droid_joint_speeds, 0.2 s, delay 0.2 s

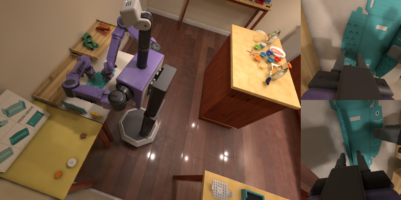R joints 109 15 52 121 -92 -68 39, 390 -29 846, 30 0 -95, 95 2 30, 36. L joints 85 15 75 78 -62 -89 0, 512 19 834, -6 0 -100, -100 -2 6, 36. Torso joints 755. Base. Camera -180 543 1865, 11 -49 -86, -89 -43 13

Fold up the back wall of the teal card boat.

[-0.19, 0.02, 0.03, -0.31, 0.47, 0.01, -0.54, 0.62, -0.07, -0.07, -0.03, -0.14, -0.04, 0.07, -0.09, 0.61, 0.000, 0.000, 0.000, 0.00]
